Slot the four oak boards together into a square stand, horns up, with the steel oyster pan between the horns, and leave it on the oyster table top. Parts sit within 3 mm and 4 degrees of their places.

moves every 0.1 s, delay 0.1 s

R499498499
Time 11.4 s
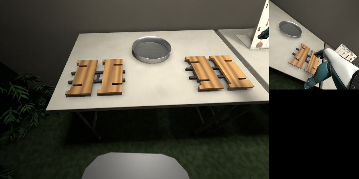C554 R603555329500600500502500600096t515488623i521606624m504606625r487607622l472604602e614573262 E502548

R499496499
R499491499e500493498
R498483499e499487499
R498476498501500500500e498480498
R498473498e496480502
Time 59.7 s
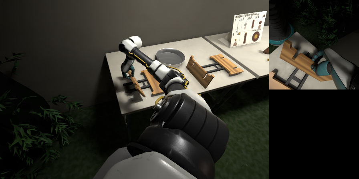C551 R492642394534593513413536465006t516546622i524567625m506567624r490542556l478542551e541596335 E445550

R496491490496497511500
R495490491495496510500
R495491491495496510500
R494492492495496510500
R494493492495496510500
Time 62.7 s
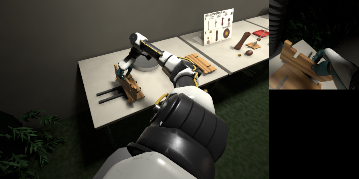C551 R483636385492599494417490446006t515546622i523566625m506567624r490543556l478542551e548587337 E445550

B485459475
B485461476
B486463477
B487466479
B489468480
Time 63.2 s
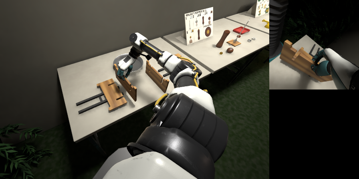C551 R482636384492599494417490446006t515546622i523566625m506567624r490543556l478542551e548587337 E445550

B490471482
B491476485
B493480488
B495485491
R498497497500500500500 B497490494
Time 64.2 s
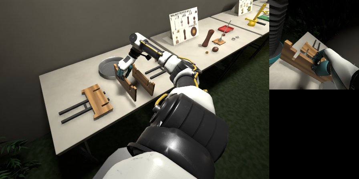C551 R483636384492599494417490446006t515546622i523566625m506567624r490543556l478542551e549587337 E445550

hold
hold
hold
hold
R499499499
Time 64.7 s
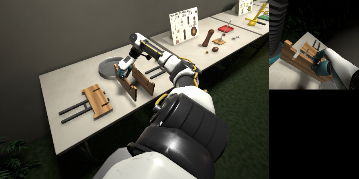C551 R483636384492599494417490446006t515546622i523566625m506567624r490543556l478542551e548587337 E445550

R499502500
R498506500
R497508501500500499500
R497510501
R498511500
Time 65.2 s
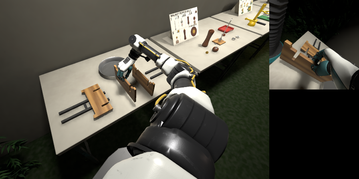C551 R482641386493600493417490446006t515546622i523566625m506567624r490543556l478542551e544591337 E445550

R498512499
R499511498
R500510499
R501509499t504529483m499483492
R500507499
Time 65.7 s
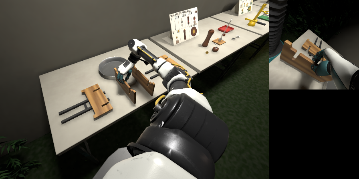C551 R481646386493600493417490446006t515546622i523566625m506567624r490543556l478542551e541594336 E445550

R500504499
hold
R500499498
hold
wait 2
R500499498
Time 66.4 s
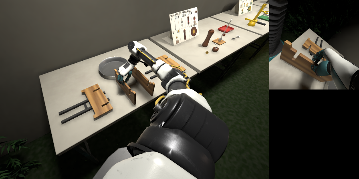C551 R481648386493600494417490446006t515546622i523566625m506566624r490543556l478542551e540595335 E445550

R500500498500499499500
R500502498
R500502498
R500502498
R500501498
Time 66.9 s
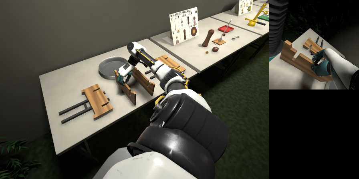C551 R482650386494600493417491445006t515545622i523566625m506566624r490543556l478542551e539596335 E445550

hold
R500498498
hold
R500498498499500500500
hold
R500497498
hold
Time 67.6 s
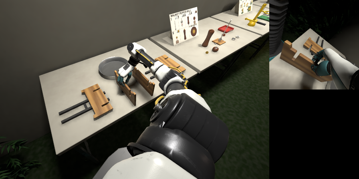C551 R481651386494600492417491445006t515545622i523566625m506566624r490543556l478542551e538597335 E445550

R500498498
R500500498
hold
hold
hold
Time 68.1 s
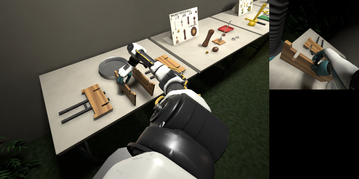C551 R481651385494600493417490445007t515545623i523566625m506567624r490543556l478542551e538597335 E445550

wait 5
R500499498t502515493i499489497m500491497
Rt499500500i500499500m500499500
Rt500498500i500502500m500502500
Rt500496500i500504500m500504500
Rt500483500i500511500m500511500r500499502l500499501
Rt500473501i500516500m500516501r500500504l501497503
Rt500479501i500509500m500510501r500499504l501498506
Ri501500500m500501501r500498506l500499503
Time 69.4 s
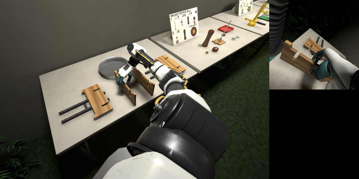C551 R482652385494600492417490445042t515524624i523580625m506581625r490542559l478540553e538597335 E445550

Ri500495500m500494500r500498505l500500502
Rm500495500r500499504l500500502
hold
Rr500500502
Rl500500502
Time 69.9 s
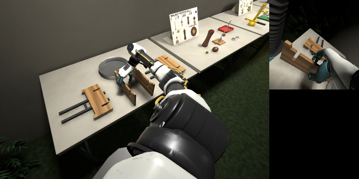C551 R481652385494600492417491445044t515518624i524577625m506576625r490540566l478540558e538597335 E445550

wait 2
R499495498l501500501
R499492498
R498488497
R497485496
R495482495501500499500
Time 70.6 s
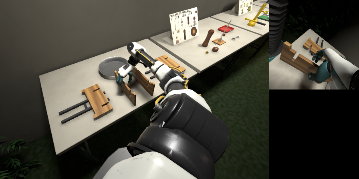C551 R481649385494600492417491445044t515518624i523577625m506576625r490540566l479540559e540596335 E445550

R494482495
R492483494502500497500
R490483493503500495500
R488485492505500493500
R488487491506501492500
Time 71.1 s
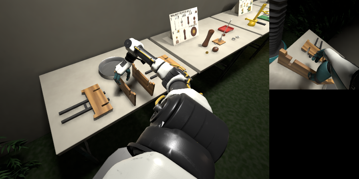C551 R477641383499600496417497445044t515518624i523577625m506576625r490540566l479540559e541595336 E445550

R489490492505501493500
R492492494504500494500
R495495496
hold
hold
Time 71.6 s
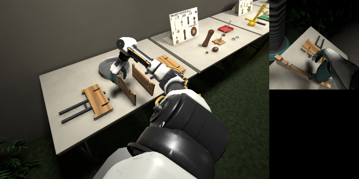C551 R474638381508600503417508445044t515518624i523577625m506576625r490540566l479540559e539597335 E445550

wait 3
R500499498
hold
R500499498
hold
hold
B501503501
B504513506
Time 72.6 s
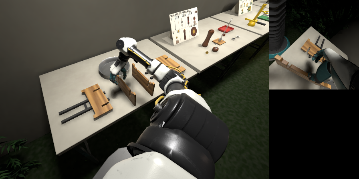C551 R474638380508600503417508445044t515518624i523577625m506576625r490540566l479540559e538597335 E445550

B507527512
R495497496 B511541519
B514552524
B516559527
B516562528
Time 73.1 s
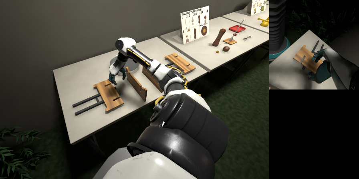C551 R473638379508600503417508445044t515518624i523577625m506576625r490540566l479540559e538597334 E445550

B515561528
B514556526
B512547522
B509535516
B506521510
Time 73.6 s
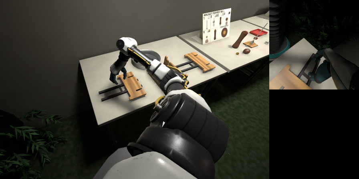C551 R475638381509600503417509445044t515518624i523577625m506576625r490540566l479540559e541597336 E445550

hold
hold
hold
hold
hold
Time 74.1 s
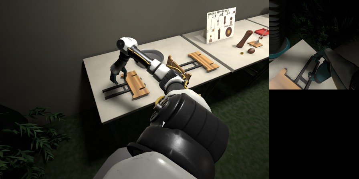C551 R474639381508600502417508445044t515518624i523577625m506576625r490540566l479540559e538597334 E445550

hold
hold
hold
hold
hold
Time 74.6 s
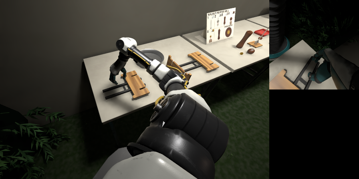C551 R474638381508600503417508445044t515518624i523577625m506576625r490540566l479540559e539597335 E445550

hold
R500499501502501498500t500504500i500496500m500495500
R501499504503502495500
R502501508505503492500t500504500i500496500
R504503512506504490500i500499500
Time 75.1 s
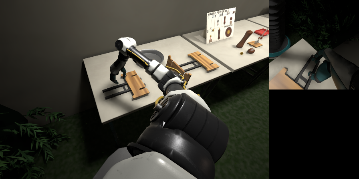C551 R475639383514599506416515448036t515521624i523573625m506572625r490540566l479540559e536598335 E445550

R505506514508504488500t501515497i499493499m500493498r500500498l500500499
R505508514508504487500t500505500i500497500m500497500r500500499l500499500
R505509513508504487500t501516496i499491498m500492497r500500498l500500498
R505509513507504488500t500493502i501502501m500503502r500500501l500500501
R506511512507503489500
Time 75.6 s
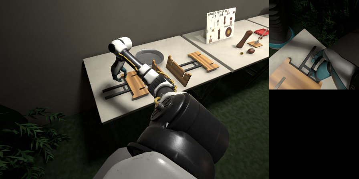C551 R478643390534593516418537457017t516534622i523565624m506565623r490540565l479539558e524604333 E445550

R506513511507503490500i501505501m500505502
R506514510506502491500m500502500
R505514509506502491500
R504514507505502492500
R504516505504502493500
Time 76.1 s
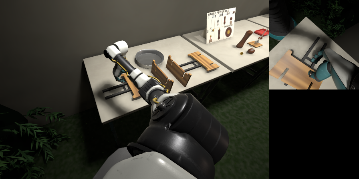C551 R481650396549585522423553464032t515523625i524570625m506571625r490540566l479539560e514607330 E445550

R505516504503501495500
R506516504503500496500
R507518503503500496500
R506522501502500497500
R505523500501500498500
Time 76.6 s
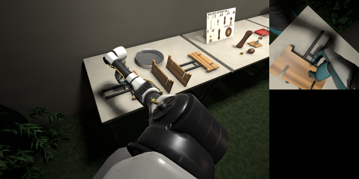C551 R484660399555580525427560467032t515523625i524570625m506571625r490540566l479539560e510609328 E445550

R504520501501500499500
R504514501
R503510500
R503505499
hold
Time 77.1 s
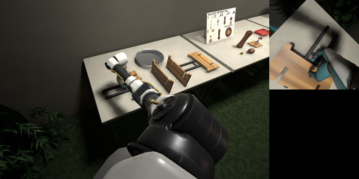C551 R486668400556579525428561468032t515523625i524570625m506571625r490540566l479539560e509610327 E445550

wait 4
R500497499
hold
hold
hold
R502499499
R503500500
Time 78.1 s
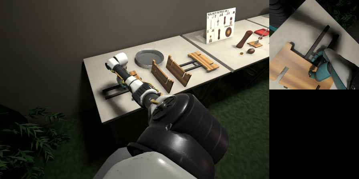C551 R486668400556579525428561468032t515523625i524570625m506571625r490540566l479539560e509610327 E445550

R504501500500500499500
R503501500
R503501499
R503500499
R504500499
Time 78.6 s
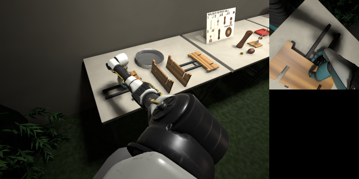C551 R488669400556579525428562468032t515523625i524570625m506571625r490540566l479539560e509609328 E445550

R503500500501499499500
R503499500502500497500
R502498499502500495500
R502498499502500495500
R501498499502500495500
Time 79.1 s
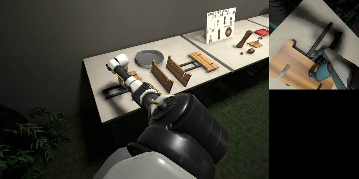C551 R489670401560576527431565469032t515523625i524571625m506571625r490540566l479539560e507610327 E445550

R501498499502500496500
R502498499502500497500
R504499500
R505499501
R504498500
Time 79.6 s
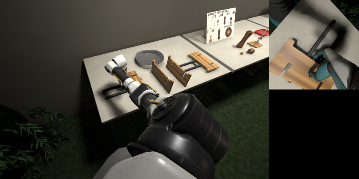C551 R490670402563572529434570471032t515523625i524571625m506570625r490540566l479539560e506610327 E445550

hold
Rm500501500
hold
Ri499498500
R501497498
R501495498
R501493498
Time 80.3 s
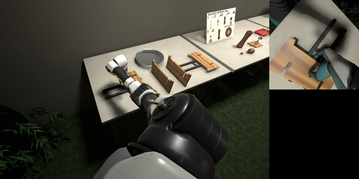C551 R491669402563572529434570470033t515523625i523571626m506571625r490540566l479539560e507610327 E445550

R500490498i500498500
R500489498
R500488498
R501487499
R502487499
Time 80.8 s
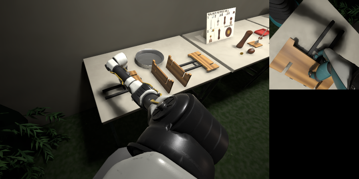C551 R491665401563572529435570471033t515523625i523571626m506571625r490540566l479539560e509610327 E445550

R502487499
R503487498i501498500
R503487499
R504487499
R504487500i500499499
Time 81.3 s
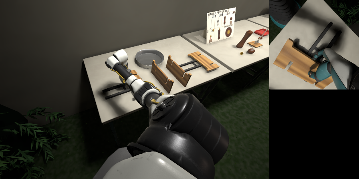C551 R492660402563572529435570470033t515523625i524570626m506571625r490540566l479539560e511609328 E445550

R505488501
R505488501i499499499
R505488500
R505489500
R505490501
